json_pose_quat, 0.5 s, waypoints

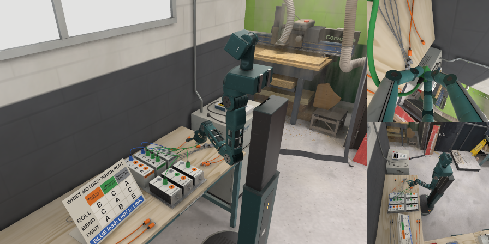R 442 -173 218, 65 -60 -48, 10 -55 83, 9, tips 0 -20 152, 0 0 149, -17 10 152. Base. Camera -559 1183 1252, 56 -67 -48, -78 -63 -2
{"arm": {"position": [0.442, -0.173, 0.218], "rotation": [0.428, 0.834, 0.206, 0.281], "gripper": 0.009, "thumb": [0.000, -0.020, 0.152], "index": [0.000, 0.000, 0.149], "middle": [-0.017, 0.010, 0.152]}, "base": [0.000, 0.000, 0.000]}

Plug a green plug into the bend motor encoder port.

{"arm": {"position": [0.436, -0.113, 0.252], "rotation": [0.457, 0.701, 0.480, 0.262], "gripper": 0.000, "thumb": [0.000, -0.004, 0.145], "index": [-0.013, -0.008, 0.139], "middle": [0.004, -0.002, 0.141]}}
